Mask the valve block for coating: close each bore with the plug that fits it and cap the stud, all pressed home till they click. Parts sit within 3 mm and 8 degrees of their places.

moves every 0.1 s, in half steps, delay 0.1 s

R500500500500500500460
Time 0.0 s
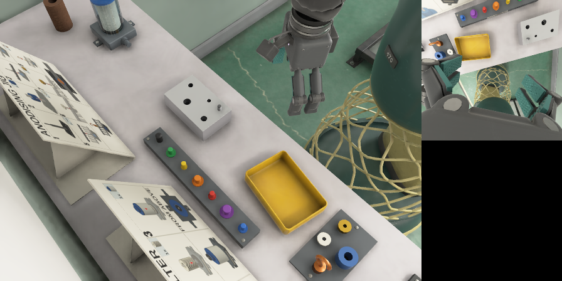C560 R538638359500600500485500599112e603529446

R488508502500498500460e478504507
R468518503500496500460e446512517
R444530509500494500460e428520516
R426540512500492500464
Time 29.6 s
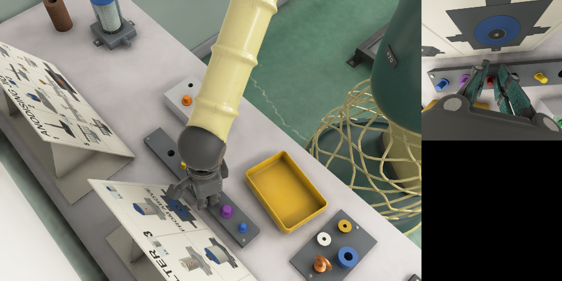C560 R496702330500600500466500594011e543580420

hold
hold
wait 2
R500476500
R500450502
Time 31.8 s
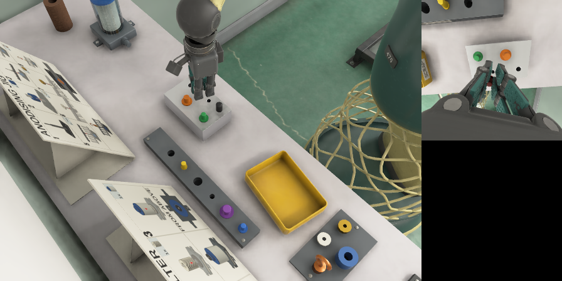C560 R494686395501600500466500594010e549556473

R500514500
R500508500
R500504500
hold
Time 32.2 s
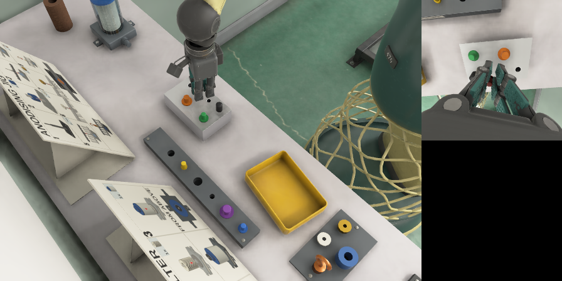C560 R494688396500600500466500594010e548556472

hold
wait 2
R500500500
R500504500
R500508500
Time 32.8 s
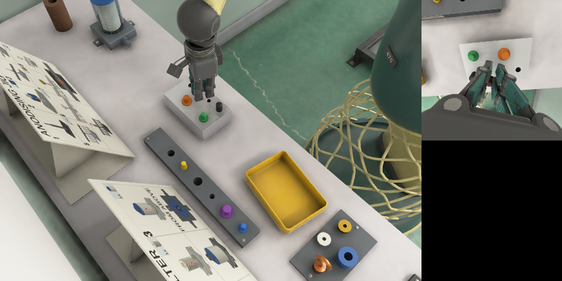C560 R493689395500600500466500594010e548557472

R500510498
R500510498
R500510500
R500510500
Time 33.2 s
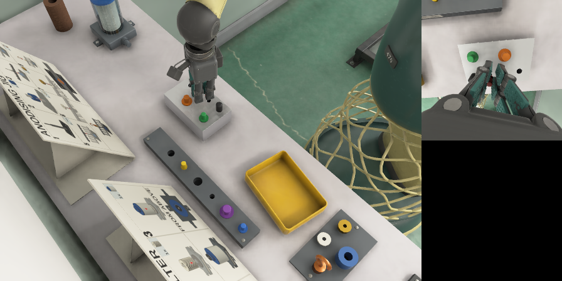C560 R493691395501600500466500594010e547557471

R500510500
R500510500
R500510500
R500510500
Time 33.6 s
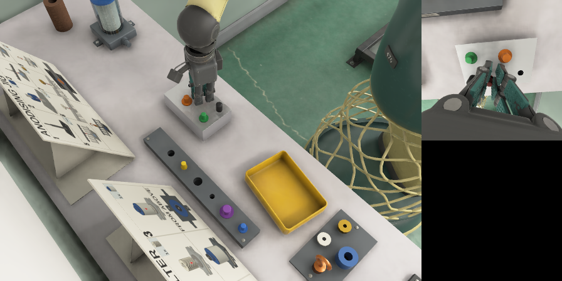C560 R493693395500600500466500594010e546558470

R502510500
R500512500
R500510500
R500510500
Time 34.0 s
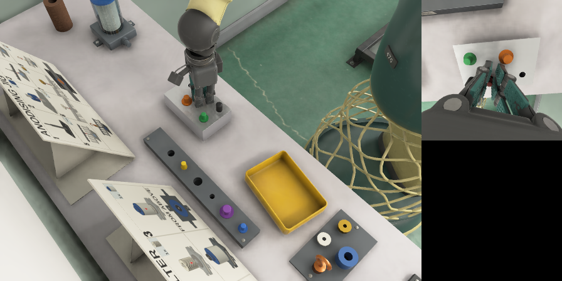C560 R493696395501600500466500594010e545559469

R500512500
R500518500
R500500500
hold
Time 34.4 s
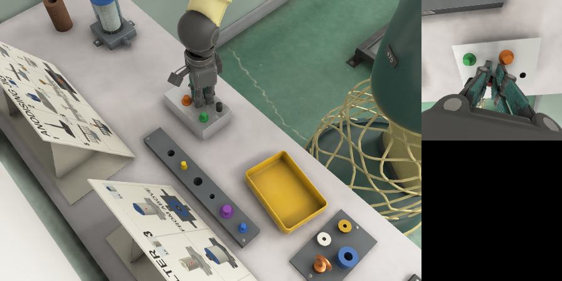C560 R493696395501600500466500594010e546559469

hold
hold
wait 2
R500500500500500500515
R500500500500498500509
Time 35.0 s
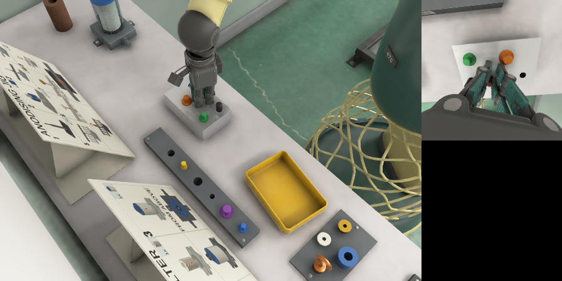C560 R493696395501600500466500594011e546559469

hold
hold
R500492500
R500470500
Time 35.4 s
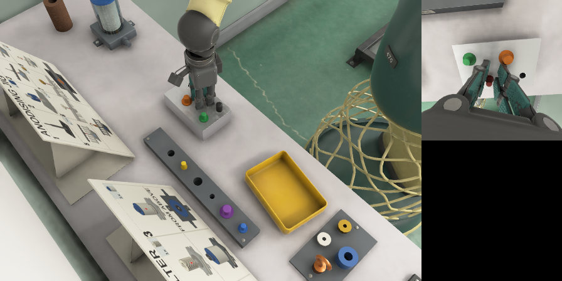C560 R493695395501600500465500594020e546559469

R502450490
R509444466
R516454436500500500516e515488470
R520480411e505500444
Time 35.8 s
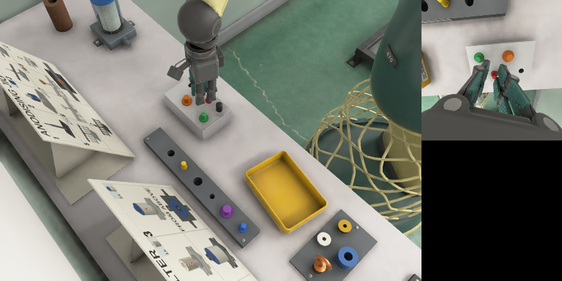C560 R495684388500600500465500594021e550555467

R525498397e500510424
R525504395e500514420
R525504399e502516422
R527506401e504518424
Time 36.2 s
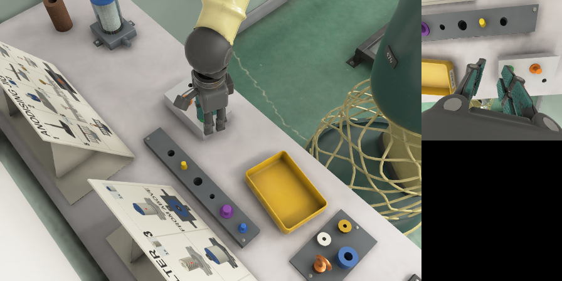C560 R500685366501600501465500594036e550558450

R527506401e504520424
R527506397e506522426
R527504397e508524424
R525504395e510528422
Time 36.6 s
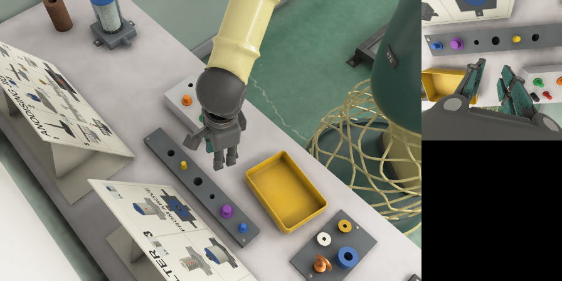C560 R506686343501600501465500594036e552563433

R525504395e510532424
R527506395e504538430
R525508401e489548446
R520518419e477554461
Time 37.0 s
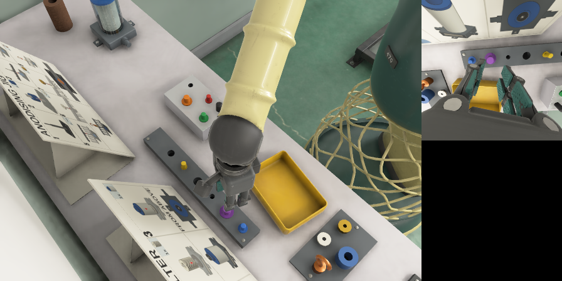C560 R511687320501600501465499594036e552572417

R514528442e471552475
R507528468e472540489
R504524486e478528499
R500516496e480520505
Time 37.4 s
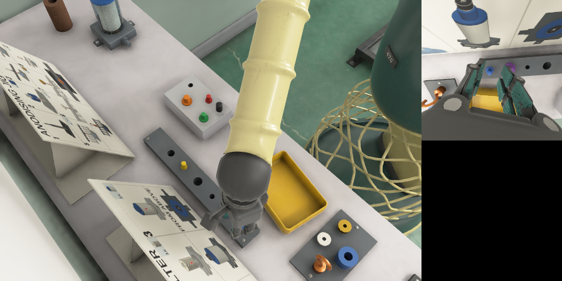C560 R513693311501600501465500594036e546581413

R498510500e484514508
Re492506506
hold
hold
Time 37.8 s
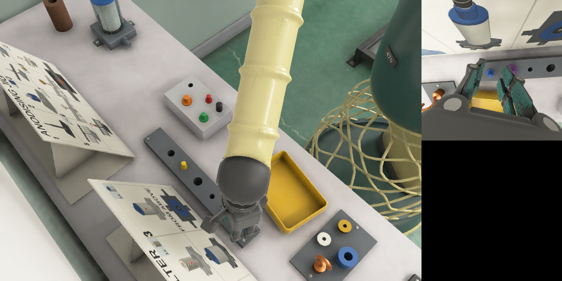C560 R513694311501600500465500594036e544583414

hold
hold
R498512500
R498526502
R498532500
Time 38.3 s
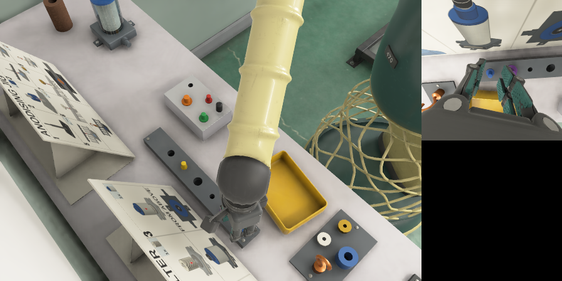C560 R513696311500600500465500594036e544584414

R500530500
R500522500
R500514498
R500506498
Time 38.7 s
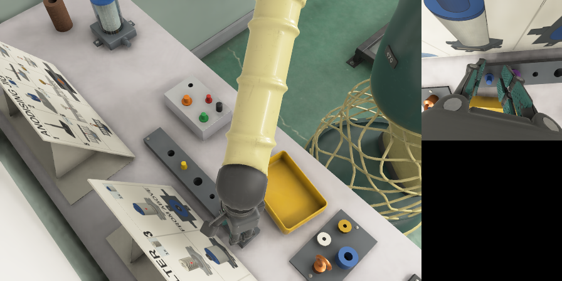C560 R513702311501600500465500594036e543587412

Re496504502
R500500500500500500464
hold
hold
